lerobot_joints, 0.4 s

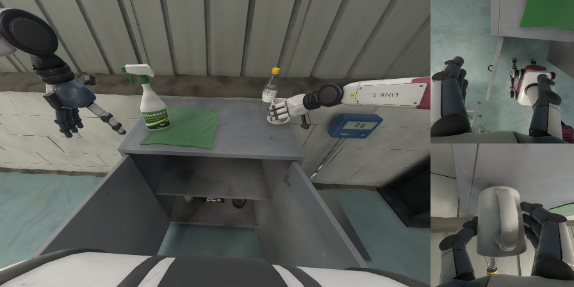R joints 123 42 47 82 115 19 87, 772 -251 970, 64 37 -67, -50 87 0, 71, tips 0 -48 145, 23 38 147, 0 40 147, -23 37 146. L joints 150 61 46 103 -68 -88 123, 508 385 1047, 0 0 -100, 0 -100 0, 126, tips 0 76 145, 23 -74 147, 0 -74 147, -23 -74 147. Torso joints 172. Camera 183 5 1317, 72 4 -69, 6 -100 0
{"right_j1.pos": 122.7, "right_j2.pos": 42.0, "right_j3.pos": 46.7, "right_j4.pos": 81.9, "right_j5.pos": 114.9, "right_j6.pos": 19.0, "right_j7.pos": 86.7, "right_grip.pos": 56, "right_thumb_x.pos": 0.0, "right_thumb_y.pos": -47.9, "right_thumb_z.pos": 144.9, "right_index_x.pos": 23.0, "right_index_y.pos": 37.8, "right_index_z.pos": 146.6, "right_middle_x.pos": 0.0, "right_middle_y.pos": 40.3, "right_middle_z.pos": 146.5, "right_ring_x.pos": -23.0, "right_ring_y.pos": 37.2, "right_ring_z.pos": 146.5, "left_j1.pos": 150.1, "left_j2.pos": 61.3, "left_j3.pos": 46.1, "left_j4.pos": 103.3, "left_j5.pos": -68.2, "left_j6.pos": -87.8, "left_j7.pos": 122.6, "left_grip.pos": 100, "left_thumb_x.pos": 0.0, "left_thumb_y.pos": 75.7, "left_thumb_z.pos": 144.9, "left_index_x.pos": 23.0, "left_index_y.pos": -74.1, "left_index_z.pos": 146.5, "left_middle_x.pos": 0.0, "left_middle_y.pos": -74.1, "left_middle_z.pos": 146.5, "left_ring_x.pos": -23.0, "left_ring_y.pos": -74.1, "left_ring_z.pos": 146.5, "t1.pos": 172.0}

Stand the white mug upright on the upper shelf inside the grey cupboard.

{"right_j1.pos": 125.5, "right_j2.pos": 42.7, "right_j3.pos": 46.6, "right_j4.pos": 83.3, "right_j5.pos": 114.9, "right_j6.pos": 20.9, "right_j7.pos": 87.5, "right_grip.pos": 45, "right_thumb_x.pos": 0.0, "right_thumb_y.pos": -10.8, "right_thumb_z.pos": 137.0, "right_index_x.pos": 23.0, "right_index_y.pos": 16.3, "right_index_z.pos": 142.7, "right_middle_x.pos": 0.0, "right_middle_y.pos": 19.7, "right_middle_z.pos": 143.6, "right_ring_x.pos": -23.0, "right_ring_y.pos": 16.9, "right_ring_z.pos": 142.7, "left_j1.pos": 150.1, "left_j2.pos": 61.4, "left_j3.pos": 46.1, "left_j4.pos": 103.4, "left_j5.pos": -68.2, "left_j6.pos": -87.8, "left_j7.pos": 122.7, "left_grip.pos": 100, "left_thumb_x.pos": 0.0, "left_thumb_y.pos": 75.7, "left_thumb_z.pos": 144.9, "left_index_x.pos": 23.0, "left_index_y.pos": -74.1, "left_index_z.pos": 146.5, "left_middle_x.pos": 0.0, "left_middle_y.pos": -74.1, "left_middle_z.pos": 146.5, "left_ring_x.pos": -23.0, "left_ring_y.pos": -74.1, "left_ring_z.pos": 146.5, "t1.pos": 172.1}
